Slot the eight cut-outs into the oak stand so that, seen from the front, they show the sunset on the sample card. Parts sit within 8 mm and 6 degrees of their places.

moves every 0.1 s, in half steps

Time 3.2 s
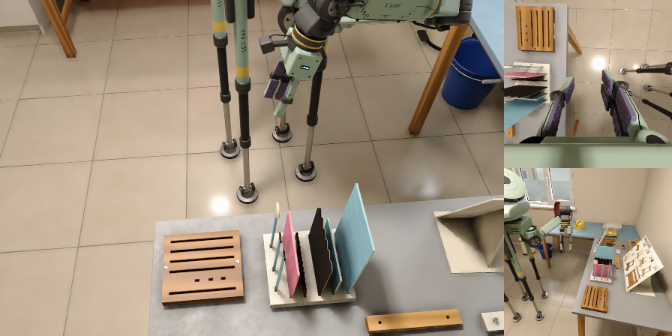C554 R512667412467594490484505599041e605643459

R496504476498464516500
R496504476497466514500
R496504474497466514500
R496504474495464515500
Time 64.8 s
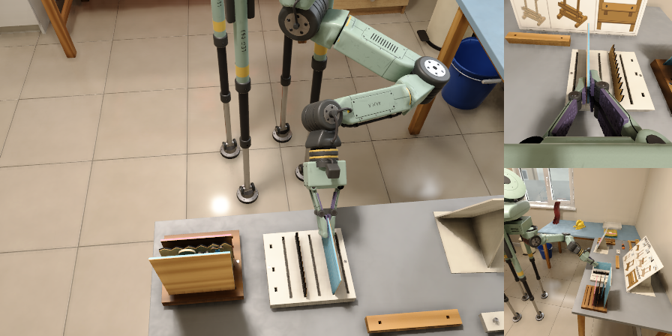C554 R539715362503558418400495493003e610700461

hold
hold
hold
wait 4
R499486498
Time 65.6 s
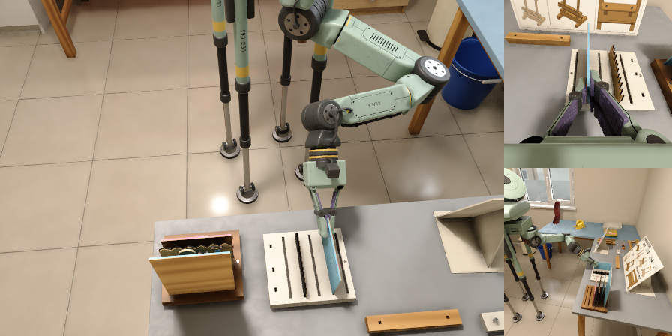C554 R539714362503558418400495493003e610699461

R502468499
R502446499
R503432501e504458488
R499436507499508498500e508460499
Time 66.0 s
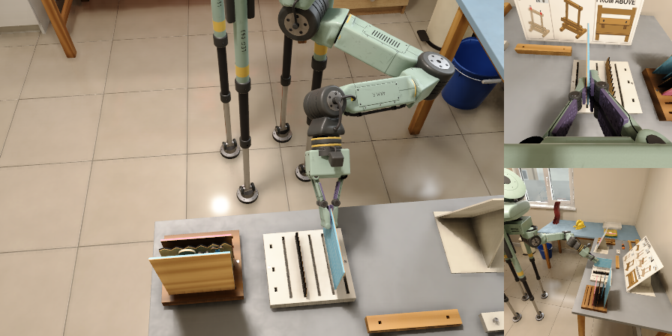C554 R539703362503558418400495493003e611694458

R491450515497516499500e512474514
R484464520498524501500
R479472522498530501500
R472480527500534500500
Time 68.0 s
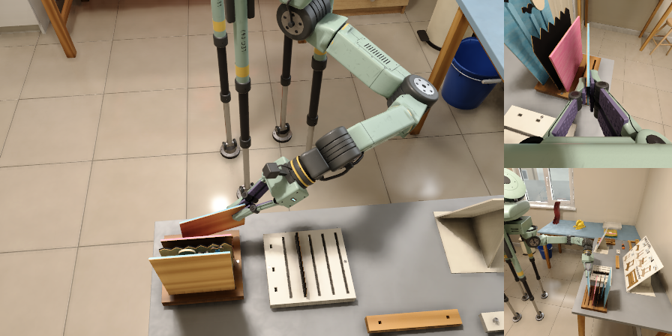C554 R491703366420555475468495595003e599699444

R461520453500536500500
R469520457500532500500
R475518465498524501500
R486516482498512501500
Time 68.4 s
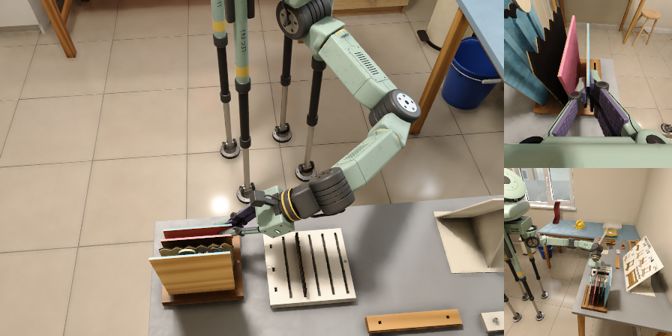C554 R484707358416554495491495599003e585700432

R497514493
R502510499500500500500
hold
R501502502
hold
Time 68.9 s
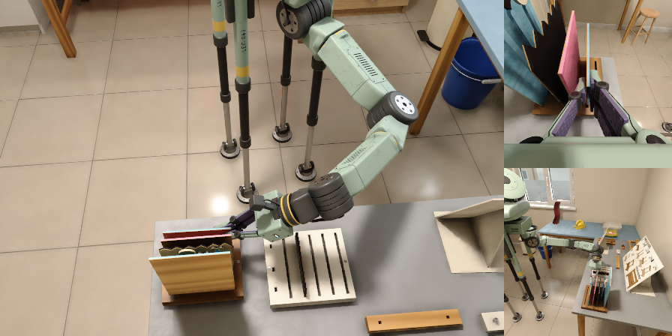C554 R484709357416554496493495600003e584701431

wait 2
R502500499
R502504499
R502508499
R502510499
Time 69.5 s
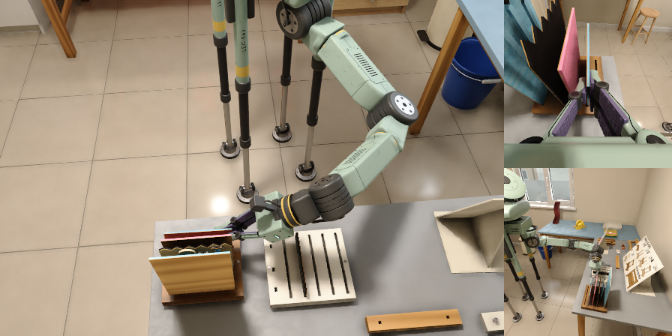C554 R484710357416554496493495600003e584701431

R504510500
R506508500
R504508500
R502510499500500496500
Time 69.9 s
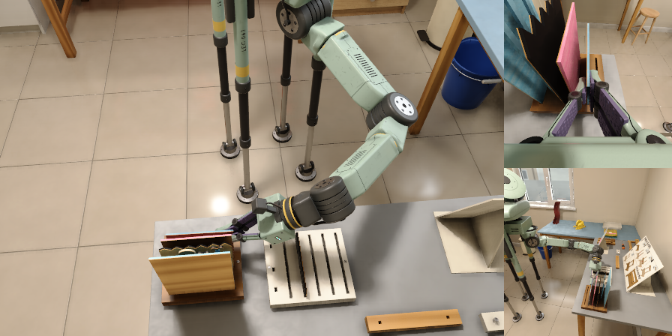C554 R485712357416554496493495600003e584703432

R500510500501500493500
R498510501501500493500
R498512501500500494500
R500510500
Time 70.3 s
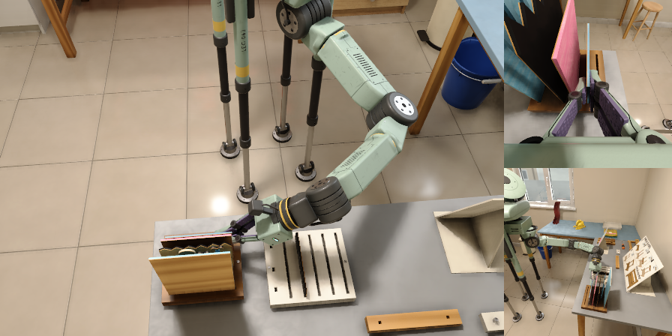C554 R484714357418557496493496600003e584702431

hold
hold
R502500499500500500514
R502500499500500500509
hold
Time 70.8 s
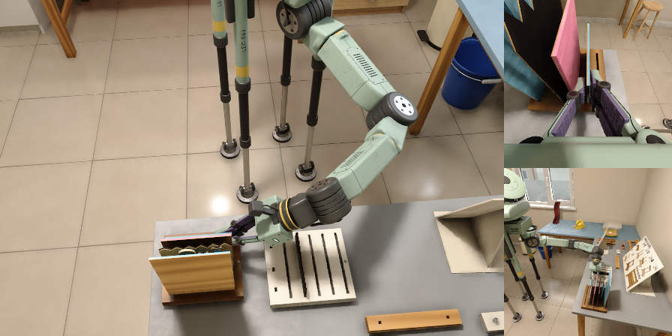C554 R485715357418557496493495600011e584702431

hold
R502496499
R513490499
R529480501500496500500
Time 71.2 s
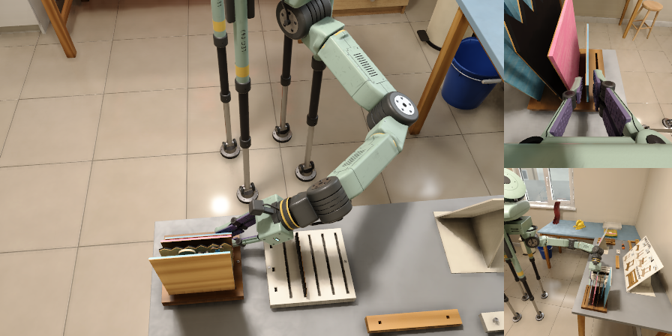C554 R485714357418557497493495600015e584701432

R550476505500488500500
R553476508499478498500
R543478510499470498500
R525482513498466501500
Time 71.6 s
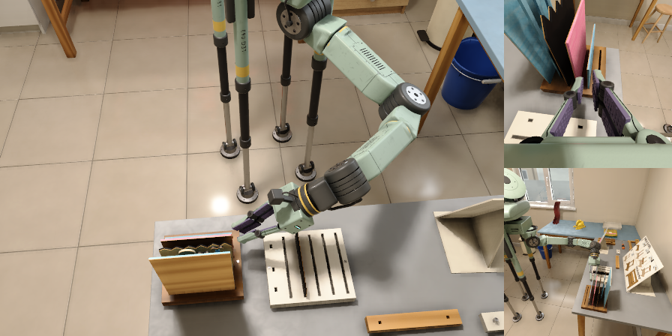C554 R495709358420558485478496598015e593700439

R511484517498462501500
R508486518500460500500
R510486520500460500500e537482537
R517490519498460501500
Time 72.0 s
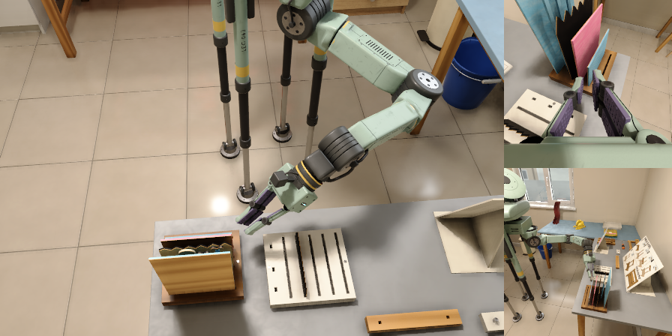C554 R497706362427558462452497588015e602697447

R523494519498460501500
R529494518500460500500
R533494517500460500500
R533496512500460500500
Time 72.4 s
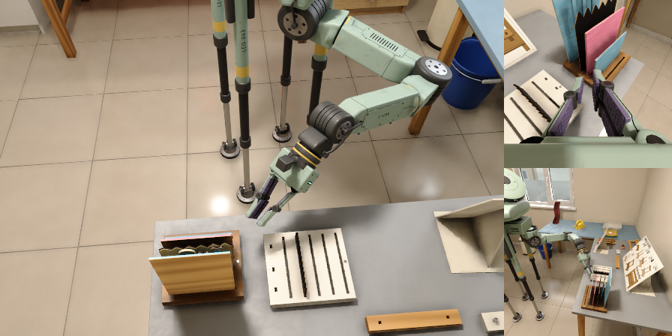C554 R503705366441557443429498570015e608694454

R535498511499460498500
R536500509499460498500
R538504508500460500500
R537508506502460499500
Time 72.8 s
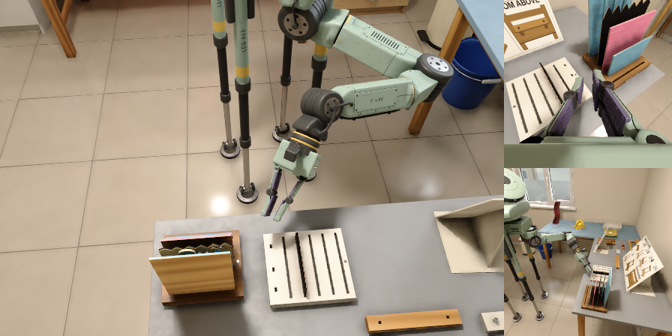C554 R511705368460557428412498547015e610694457

R535512505501460497500
R531514502499460498500
R527518502499460498500
R523520499502462499500
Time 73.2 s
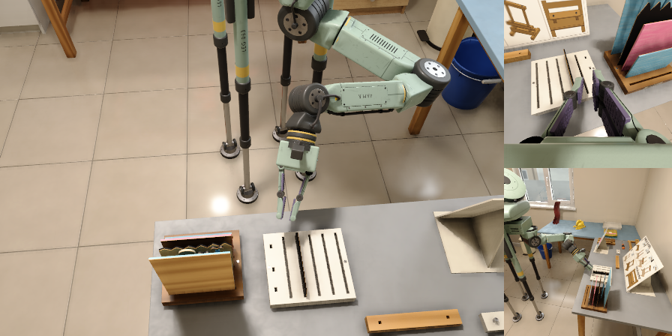C554 R518707369483557419402499520015e607696454

R523522497502462499500
R520524496501466497500
R517526493501474497500
R512530486501482497500
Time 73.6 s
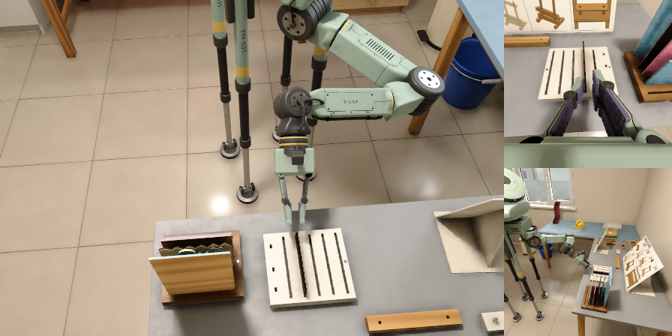C554 R522712368502557418400500497015e603698448

R507532471
R504530464500496500500
R502522469
R500514480
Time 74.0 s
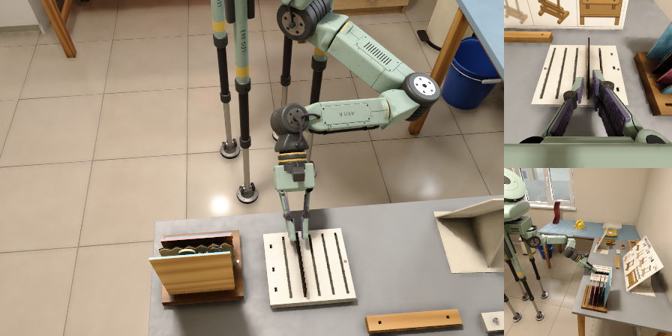C554 R523718361506557418400500492015e601701446

hold
hold
hold
R500500500500500500485
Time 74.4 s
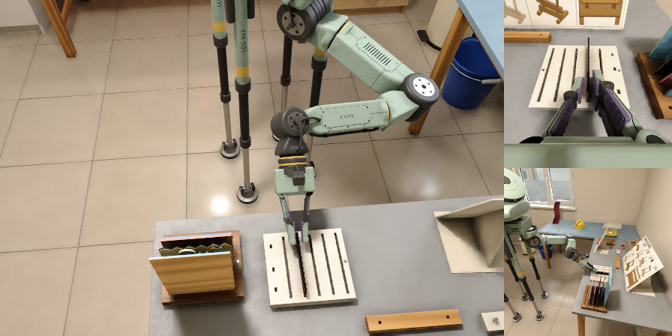C554 R523719360506557418400500492015e600701446

hold
hold
hold
hold
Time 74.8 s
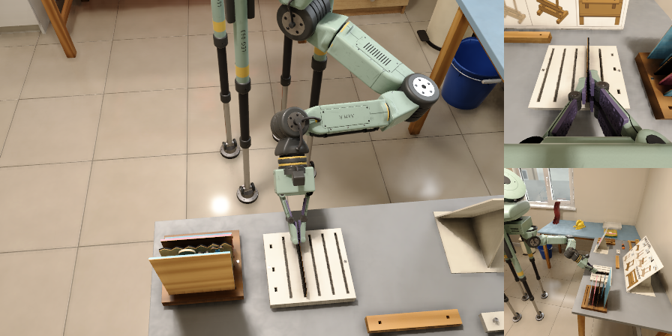C554 R523719360506557418400500492004e600701446

hold
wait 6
R498490501
R498478501
R500460500
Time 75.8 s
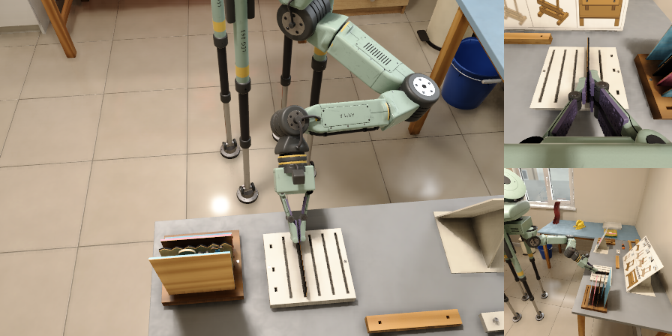C554 R523717360506557418400500492003e600700446

R500448500500502500500
R499454503500516500500
R494468507500530500500
R493482514498538501500e541494552
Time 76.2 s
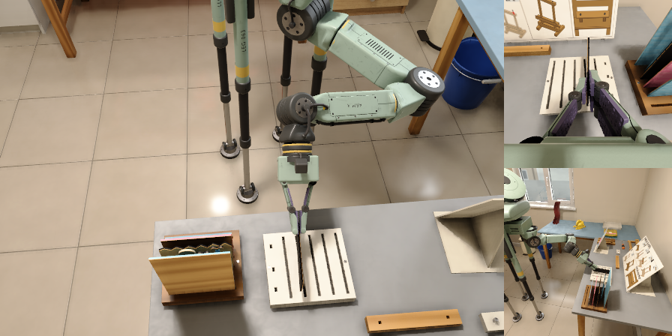C554 R522708361498558418400500503003e603696448

R491490521498540501500
R492494527498540501500
R492496534499540503500
R491498541499540503500
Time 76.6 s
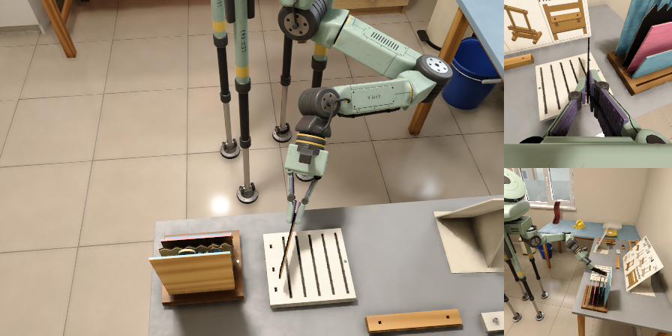C554 R521706367475557422405500531003e611696460

R489498548499542503500
R487500551499540503500
R483500553501540502500
R475500549500542500500
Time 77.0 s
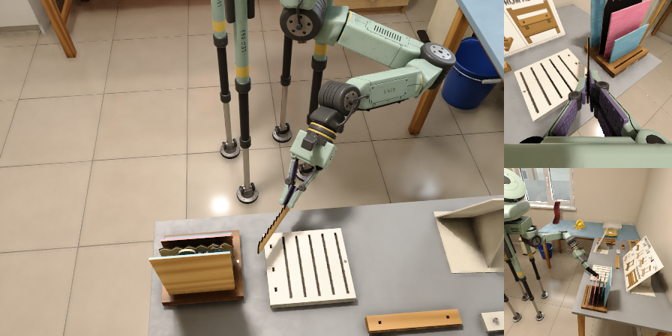C554 R518706377453555432417499556003e616696472

R471500540500542500500
R463500526501540502500
R457500511501540502500
R447504492501542502500
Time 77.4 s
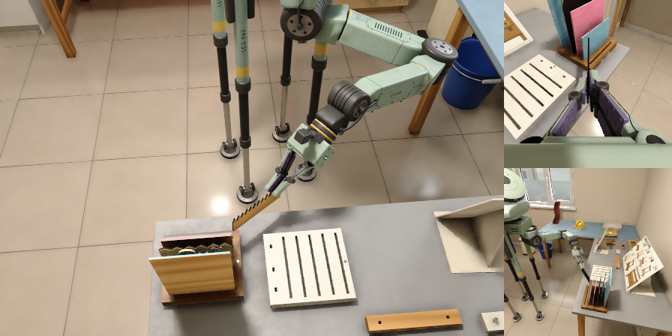C554 R510706383435555448437499578003e617695472

R438508476501542502500
R432510461501540502500
R429510449498540501500
R431512444498538501500
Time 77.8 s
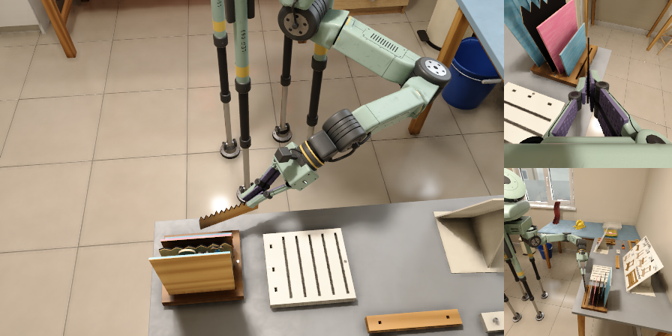C554 R497707375422555471464498593003e607697454

R435514443498538501500
R445516445500536500500
R454520452501532502500
R471518471499520503500
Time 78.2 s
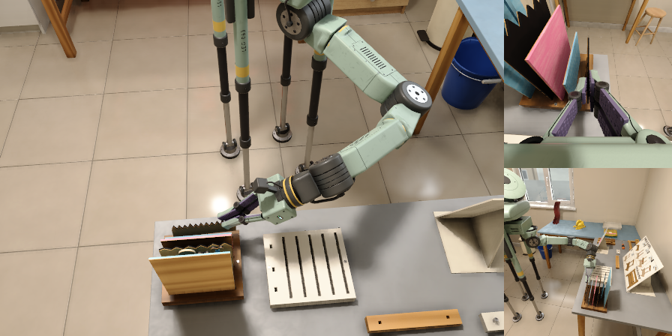C554 R486710365416554491487497599003e591700437

R489514489498506501500
R500508500
hold
hold
